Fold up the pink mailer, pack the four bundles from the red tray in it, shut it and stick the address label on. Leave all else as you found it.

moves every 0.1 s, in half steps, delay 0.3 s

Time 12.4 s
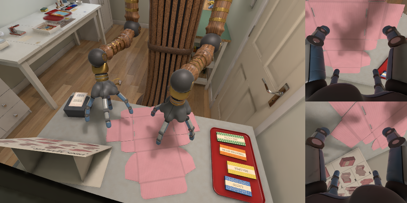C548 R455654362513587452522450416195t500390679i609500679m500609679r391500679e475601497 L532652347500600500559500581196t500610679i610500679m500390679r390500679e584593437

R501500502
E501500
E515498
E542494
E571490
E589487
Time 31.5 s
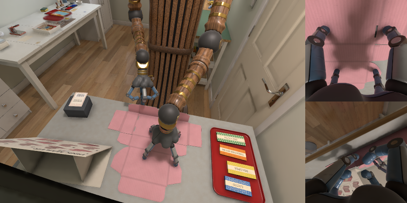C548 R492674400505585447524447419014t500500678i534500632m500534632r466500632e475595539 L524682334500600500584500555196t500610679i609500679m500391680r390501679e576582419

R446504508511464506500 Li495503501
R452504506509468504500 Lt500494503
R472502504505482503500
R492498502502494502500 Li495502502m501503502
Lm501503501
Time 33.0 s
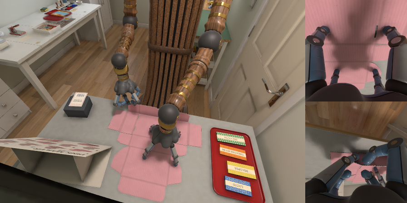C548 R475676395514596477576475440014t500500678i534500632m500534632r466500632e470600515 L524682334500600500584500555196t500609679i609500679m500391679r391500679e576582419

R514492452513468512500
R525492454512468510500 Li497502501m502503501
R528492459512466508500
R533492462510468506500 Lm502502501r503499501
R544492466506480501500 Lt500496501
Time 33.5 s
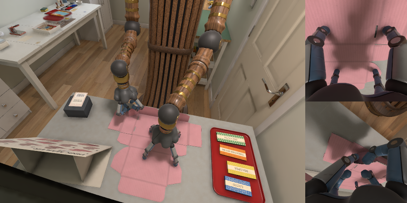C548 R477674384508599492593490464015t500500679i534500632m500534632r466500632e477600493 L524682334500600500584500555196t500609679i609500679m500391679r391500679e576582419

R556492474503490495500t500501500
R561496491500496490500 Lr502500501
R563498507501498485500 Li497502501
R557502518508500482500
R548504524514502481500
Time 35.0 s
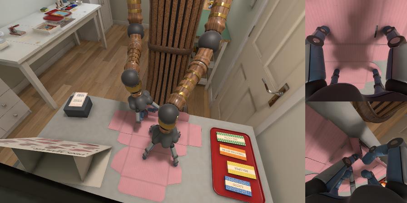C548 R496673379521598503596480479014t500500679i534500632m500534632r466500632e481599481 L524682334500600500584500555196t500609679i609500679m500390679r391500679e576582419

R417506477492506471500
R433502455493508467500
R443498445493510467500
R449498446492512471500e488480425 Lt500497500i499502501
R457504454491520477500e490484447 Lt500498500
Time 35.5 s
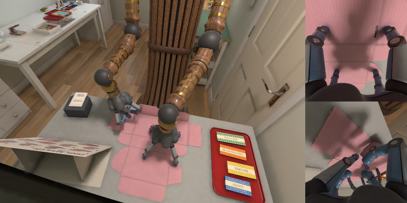C548 R474673372539592492589460479014t500500679i534500632m500534632r466500632e477598476 L524682334500600500584500555196t500609679i609500679m500390678r391500679e575582419

R465508463492526481500 Lr501499501
R471512471493530487500 Lm501502501
R476512475492532490500
R481514478492534492500
R481514480492534492500 Lt500498501m501502501
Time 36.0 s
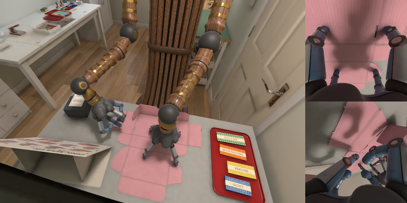C548 R463674359555580476573440467014t500500679i534500632m500534632r466500632e474594464 L524682334500600500584500555196t500610678i609500679m500391679r390500679e576582419

R483514479492534492500
R486514481494532493500 Lr500499500
R494508489495520497500
Lt500498501m501501501
Li499501500
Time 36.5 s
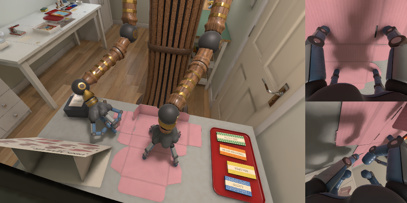C548 R457678351552573455554431451014t500500679i534500632m500534632r466500632e474595467 L524682334500600500584500555196t500610679i609500679m500391679r390500679e576582419

R502500500500500500500
hold
Lt500498501
Li500501500
hold
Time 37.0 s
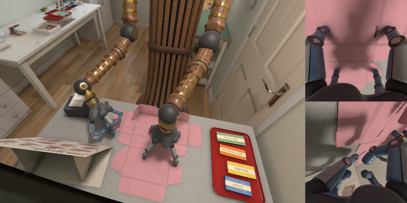C548 R457678351551572452552430451014t500500679i534500632m500534632r466500632e474595468 L524682334500600500584500554196t500610679i609500679m500390679r390500679e576582419

R502498502
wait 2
R504502501 Lt500497501
R506510501
R506520501 Lm501502500
R506526499
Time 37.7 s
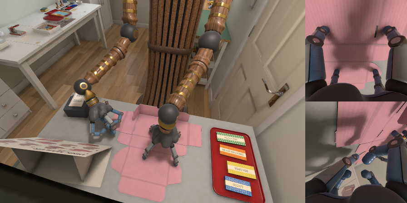C548 R457678351551572452552431451014t500500679i534500632m500534632r466500632e474596469 L524682334500600500584500554196t500610679i609500679m500390679r390500679e576582419

R508526498 Lt500497502
R512516497
R516504499t500499500
R520500500
R520500498 Lt500497501
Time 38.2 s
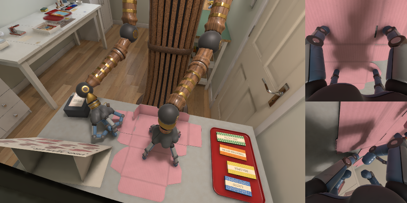C548 R459684350551572452552430451013t500502678i534500632m500534632r466500632e474595467 L524682334500600500584500554196t500609679i610500679m500390678r390500679e576582419

R518502498t500498501
Lt500497501m501502502r501499501
Lt500497501m502502502
Li501501501
Lt500498501
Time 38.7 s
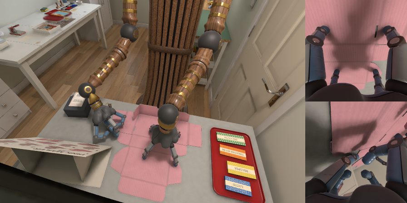C548 R461683350550572452552431450014t500500678i534500632m500534632r466500632e474595468 L523682334500600500584500554196t500610679i609500679m499390678r390500679e576582419

R518498498
R518492498t500499501
R518486498 Lt500498500i501501499m502501500r501498500
R518482498
R518472498
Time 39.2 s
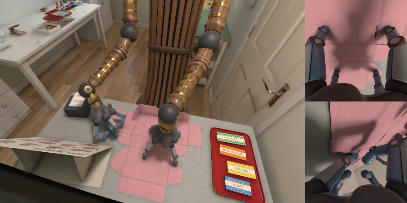C548 R461683350550572452553431450017t500498680i534500632m500534632r466500632e474596469 L523682334500600500584500554196t500610679i610501680m500391680r390501679e576582419

R522462497t500508496
R532460497t500509495 Li500500499m501501500
R541462493t500507496 Li500499500
R552468487t500505497
R558478483500498498500
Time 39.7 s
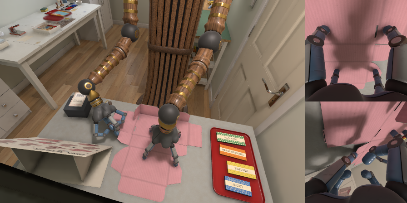C548 R463675350549573452553431450018t500496681i534500632m500534632r466500632e475597473 L524682334500600500584500554196t500610678i610501679m500390679r390500679e576582419

R562492484500494498500t500498502
R560506485500490498500t500495503 Lt500498501
R560514485500488500500 Lm501502501
R560522485500486500500t500486508
R557530488500486500500
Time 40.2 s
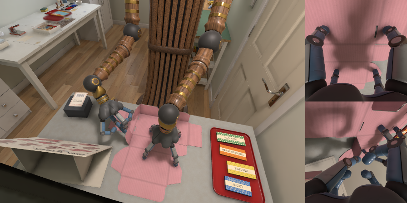C548 R476669347552572454554431452003t500511672i534500632m500534632r466500632e478597474 L524682334500600500584500554196t500610679i610500679m500390678r390499679e576582419

R551532489500486500500t500489506 Lt500498501i499500500
R543540493t500493504e515488464
R533544493500496500500e514488468 Li499500501
R522530497t500498501
R506510501500500502500t500498501 Lr501499500
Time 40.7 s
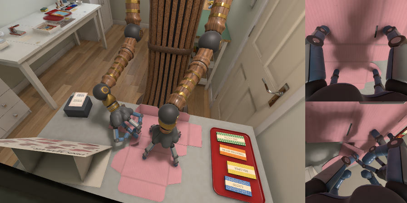C548 R491676344557572460559430459017t500498680i534500632m500534632r466500632e481595466 L524682334500600500584500554196t500610679i610500678m500390678r390500679e576582419

Lm501503502
R497498503
R472470510500506500500 Li499500501r501500501
R438444518500512500500
R412450521500514500500
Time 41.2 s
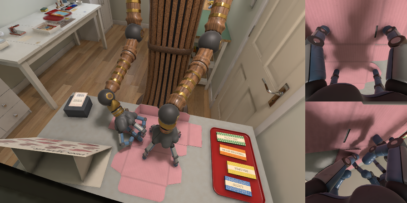C548 R494681343558572461560430460014t500501679i534500632m500534632r466500632e481594464 L524682334500600500584500554196t500610679i610500679m500390679r390500678e576582419

R401474526500516500500t500502499 Li498500500m500503501
R406494549500512500500t500504498
R422502572500506500500
R430504585 Lt500497502r502499501
R432506584 Lm501502501
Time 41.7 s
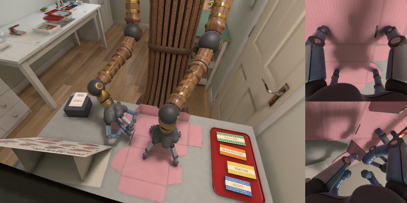C548 R474671348552572455555431453018t500497681i534500632m500534632r466500632e477598475 L524682334500600500584500554196t500610679i610500679m500390679r390500679e576582420

R432514584500502498500 Li498499501
R432520582500506498500 Lt500497501
R432526580500508500500
R436526571500508500500
R462516543
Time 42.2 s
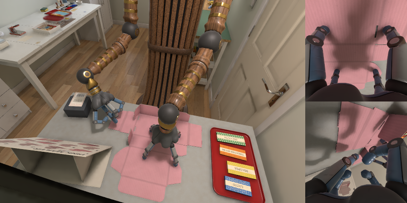C548 R454674371551572453553431451015t500500679i534500632m500534632r466500632e472600491 L524682334500600500584500554196t500610679i610500679m500390679r390500679e576582419

R489506515
Lm502503500r502499500
hold
R502498500 Li498500501
hold
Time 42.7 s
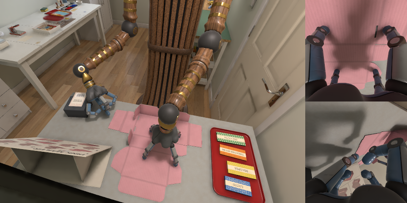C548 R443678383549572451551430449015t500500679i534500632m500534632r466500632e471601496 L524682334500600500584500554196t500610679i610500679m500390679r390500679e576582419

R504506501 Lt500498500m502503502
R508518500
R512524499
R512526499 Lr503499502
R513520501
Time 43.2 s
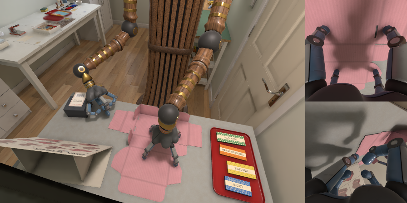C548 R444679383549572451551431449015t500500679i534500632m500534632r466500632e471601496 L524682334500600500584500554196t500610679i610500679m500390678r390500678e576582419

R516510501
R520504500 Lt500497501
R522502497 Lt500497502i497499501
R520502496t500496502
Rt500496502 Lr503498501
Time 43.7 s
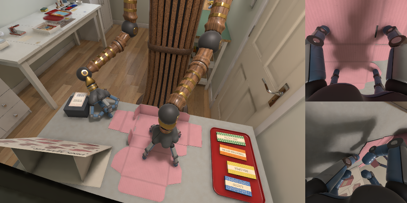C548 R447684383549572451551430449012t500503677i534500632m500534632r466500632e471601497 L524682334500600500584500554196t500610678i610500679m500390679r390500679e576582419

Lt500496501
Rt500496502
hold
R516500499
R518494496t500496502 Lt500496502
R516488497
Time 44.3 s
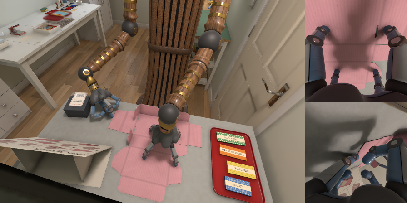C548 R447684383548572450551431449014t500501678i534500632m500534632r466500632e471601498 L524682334500600500584500554196t500611678i610500679m500390679r390500679e576582419

R516484497 Lt500495502i497498501
R518476496t500503498
R520462496500500498500
R528454496t500506497 Lr503498501
R536456496t500510495 Li497498502
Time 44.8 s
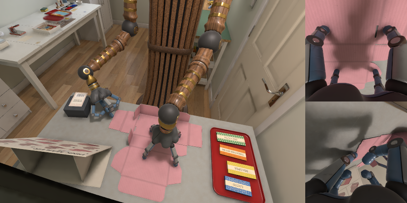C548 R449681382548573451551431449022t500492683i534500632m500534632r466500632e471601500 L524682334500600500584500554196t500610679i610500678m500390679r390500679e576582419

R524472497t500509495
R494496501
R466518505t500502499 Lr504499501
R460536507t500499501
R472534504t500498502 Lm501504502
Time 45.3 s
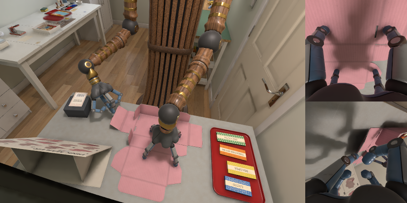C548 R452671382548573451551431449013t500501678i534500632m500534632r466500632e471601504 L524682334500600500584500554196t500610679i610500679m500390679r390499679e576582419

R488516503 Lr503500502
R498502500
Lm501504502
Lr504500501
R502502500503494505500 Lt500496501i496499501m501504501
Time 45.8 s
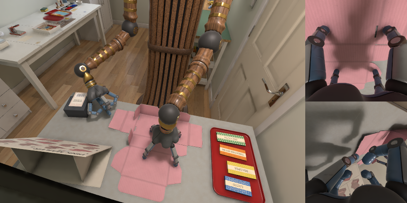C548 R445677383549572450550430449015t500500679i534500632m500534632r466500632e471601498 L524682334500600500584500554196t500610679i610500679m501390679r390499679e576582419

R502506498509482512500
R501508496512472518500
R503506495512470520500 Lm501504501r504500502
R505506497512470520500
R505508497513470522500 Lt500495502i496498501
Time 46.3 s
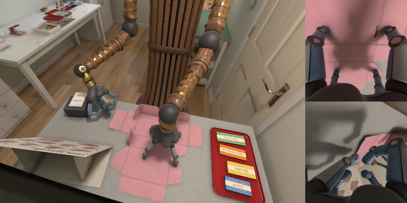C548 R445679383549576457559436451015t500500679i534500632m500534632r466500632e471600492 L524682334500600500584500554196t500610678i610500679m500390679r390500678e576582419

R503508497513470522500
R503508497513470522500 Lm501504502
R505508497513472520500e511492459 Li496498502
R511506494510474518500
R515504495506480511500 Lt500494503
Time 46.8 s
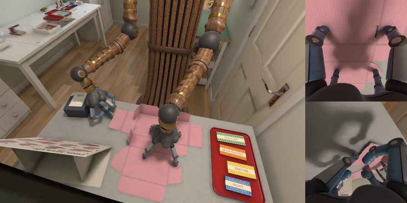C548 R445682383542589480582454466015t500500679i534500632m500534632r466500632e472599482 L524682334500600500585500553196t500610678i610500678m500390678r390500679e576582419

R516498497501490496500
R516494499496498480500
R510488498493500469500
R510482498492500463500
R518480496490500463500
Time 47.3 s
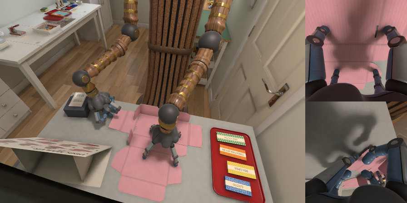C548 R448682382539592491589460479015t500500679i534500632m500534632r466500632e474598476 L524682334500600500585500553196t500610679i610500679m500390679r390500679e576582419

R531476493490500465500
R547472490493500467500t500506497 Lt500495501
R562466484494498475500t500507496 Lr505499501
R571456480t500505497 Lm503502501
R574454484500500500500t500501499 Li498497501
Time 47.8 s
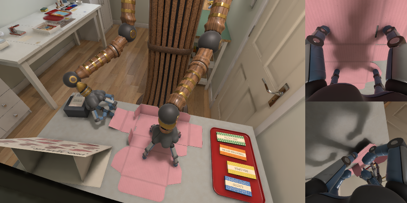C548 R452676382565574484572433482019t500496681i534500632m500534632r466500632e470596470 L524682334500600500585500553196t500611679i609500679m498391679r390500679e576582419

R571452489501500506500t500501499 Lm503502501
R575460486501500506500 Lt500495502r505501502
R580470483
R581486485500500500500 Lm503503501
R577500485
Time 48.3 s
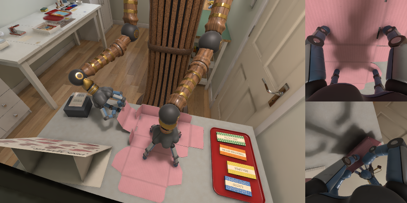C548 R470664378568572484570430483012t500503677i534500632m500534632r466500632e475598478 L524682334500600500584500554196t500610679i609500679m500390679r390499678e576582419

R557506490t500499501 Lr505502503
R526504496 Li498497501
R506500501t500498502
Rt500496503
R479500505t500495503
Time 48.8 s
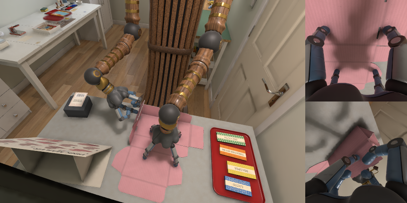C548 R488662374567573484571431483011t500503677i534500632m500534632r466500632e477599482 L524682334500600500584500554196t500610679i609500679m499391679r390499679e576582419

R437498514t500497502 Li499497501m504502501
R412500519t500497501 Lr506502502
R406506520t500497501e493492469 Lr506502501
R407510522t500500499e492492463 L501510512i499497500
R407512522t500502499 L503480512
